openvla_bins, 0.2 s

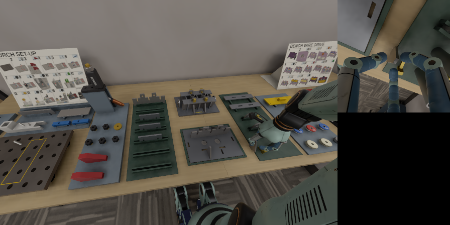R 409 141 521, 0 65 76, 99 -10 8, 29, tips 0 -22 147, 19 11 146, -20 11 147. Base. Camera 536, 0 -64 -77

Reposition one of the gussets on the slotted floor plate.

128 135 136 128 127 127 32 128 128 128 128 128 127 128 128 128 128 128 128
